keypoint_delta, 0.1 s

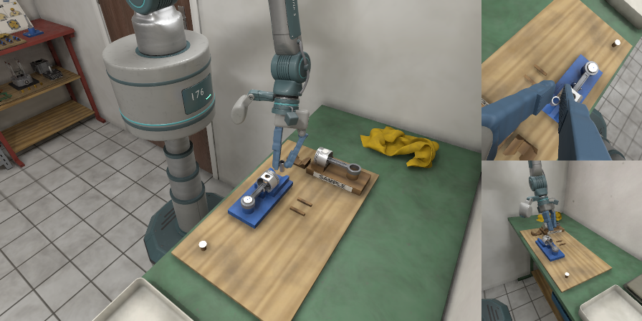R 79 547 619, -12 89 -44, -97 -2 23, 13. Camera 675, -3 65 76, 100 4 0

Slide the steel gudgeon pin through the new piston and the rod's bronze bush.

R467493484487506514512506508
